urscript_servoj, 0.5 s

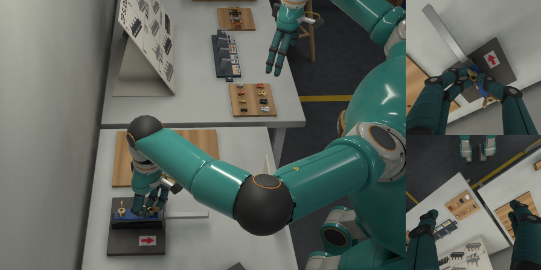R joints 126 50 -50 113 116 -111 10, 368 -53 242, 0 0 -100, 0 100 0, 126, tips 0 -75 146, 12 74 147, -12 74 147. L joints 139 100 -118 102 -75 77 109, 480 426 72, 0 0 -100, 10 100 0, 8, tips 0 14 145, 12 -15 146, -12 -7 146. Torso joints 363. Camera 79 996 971, 32 -65 -69, -88 -47 3
servoj([2.2025, 0.8709, -0.8780, 1.9801, 2.0261, -1.9349, 0.1710]) # right
rq_move(0) # right
set_thumb([0.000, -0.075, 0.146]) # right
set_index([0.012, 0.074, 0.147]) # right
set_middle([-0.012, 0.074, 0.147]) # right
servoj([2.4325, 1.7414, -2.0508, 1.7819, -1.3005, 1.3484, 1.9012]) # left
rq_move(239) # left
set_thumb([0.000, 0.014, 0.145]) # left
set_index([0.012, -0.015, 0.146]) # left
set_middle([-0.012, -0.007, 0.146]) # left
set_torso([0.363])

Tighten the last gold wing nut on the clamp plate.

servoj([2.1983, 0.8715, -0.8790, 1.9832, 2.0244, -1.9326, 0.1712]) # right
servoj([2.3940, 1.7432, -2.0081, 1.7823, -1.3034, 1.3554, 0.9252]) # left
rq_move(255) # left
set_thumb([0.000, 0.001, 0.139]) # left
set_index([0.012, -0.005, 0.143]) # left
set_middle([-0.012, 0.003, 0.142]) # left
set_torso([0.364])
